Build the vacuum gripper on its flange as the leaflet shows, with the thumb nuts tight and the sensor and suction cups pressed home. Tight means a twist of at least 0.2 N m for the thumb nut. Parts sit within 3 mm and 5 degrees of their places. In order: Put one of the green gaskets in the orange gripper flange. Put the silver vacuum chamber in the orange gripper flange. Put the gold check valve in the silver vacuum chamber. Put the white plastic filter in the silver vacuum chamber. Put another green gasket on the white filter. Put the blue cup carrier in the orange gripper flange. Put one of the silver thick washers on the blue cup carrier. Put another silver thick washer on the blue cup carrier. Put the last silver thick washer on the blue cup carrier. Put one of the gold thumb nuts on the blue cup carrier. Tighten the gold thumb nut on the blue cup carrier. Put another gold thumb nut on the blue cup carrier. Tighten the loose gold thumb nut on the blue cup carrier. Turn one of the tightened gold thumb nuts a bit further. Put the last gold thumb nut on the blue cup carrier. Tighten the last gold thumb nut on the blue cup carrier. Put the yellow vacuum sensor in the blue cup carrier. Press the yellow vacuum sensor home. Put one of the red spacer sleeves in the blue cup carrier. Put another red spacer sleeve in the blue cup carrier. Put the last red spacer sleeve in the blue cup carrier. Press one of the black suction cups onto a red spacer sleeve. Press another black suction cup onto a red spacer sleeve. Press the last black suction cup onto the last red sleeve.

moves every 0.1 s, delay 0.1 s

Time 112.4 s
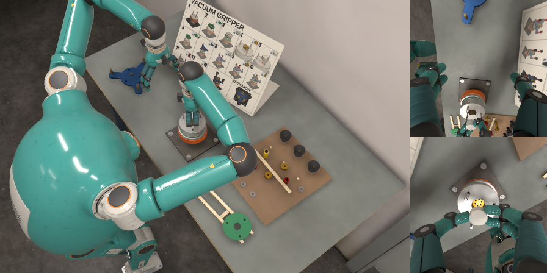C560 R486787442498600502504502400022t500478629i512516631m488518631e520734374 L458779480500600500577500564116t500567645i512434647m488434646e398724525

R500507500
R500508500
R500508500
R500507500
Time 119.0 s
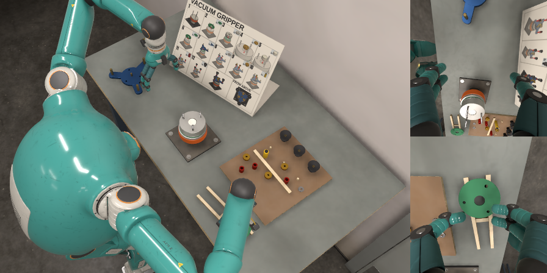C560 R522809358499600501421500439041t500470630i512528631m488529630e496734290 L458779480500600500577500564116t500567645i512434647m488434646e398725525

R501502497
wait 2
Rt500499502i500502502m500501503
Rt500491509i500511509m500511510
Rt500474516i500528516m500528516
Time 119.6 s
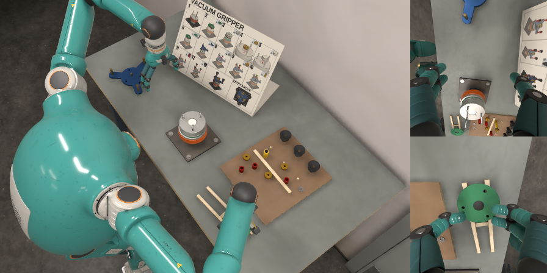C560 R523810356499600501420500439041t500470630i512528631m488529631e495734289 L458779480500600500577500564116t500567645i512434647m488434646e398725525

Rt500465514i500535514m500535514
Rt500465507i500530507m500530507
Rt500479501
Rt500489499i500510499m500510499
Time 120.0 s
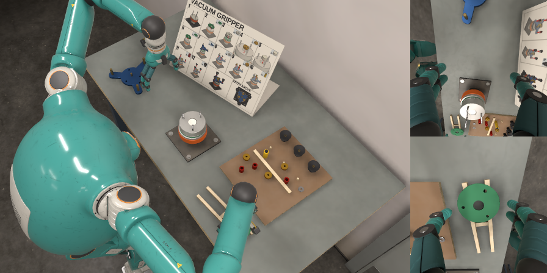C560 R523810356500600501420500439101t500441647i512559647m488560647e495734289 L458779480500600500577500564116t500567645i512434647m488434646e398725525

hold
Rt500499499
R500501500t500508500i500491500m500491500
R500504500t500512500i500488500m500488500
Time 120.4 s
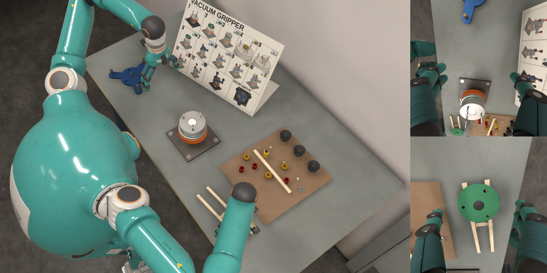C560 R523810356500600501421500439126t500426646i512573647m488574647e495734289 L458779480500600500577500564116t500567645i512434647m488434646e398725525

R500507500499501500500t500511500i500489500m500489500
R500508500t500502500i500501500m500500501
R500508499t500511502i500493502m500492502
R500509499t500499499i500498499m500497499
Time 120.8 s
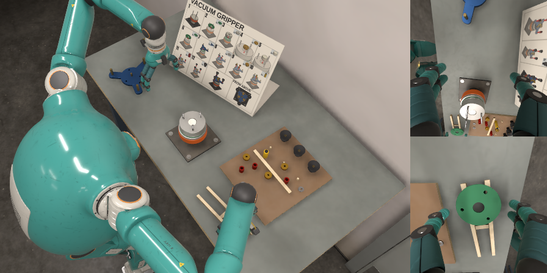C560 R523813356499600500420499440110t500436646i512564647m488564648e496735289 L458779480500600500577500564116t500567645i512434647m488434646e398725525

R500509499500500499500t500501499i500498499m500499499
R499508500i500503499
R499506500t500513501i500492501m500493501
R500505500t500501500i500499500m500499500
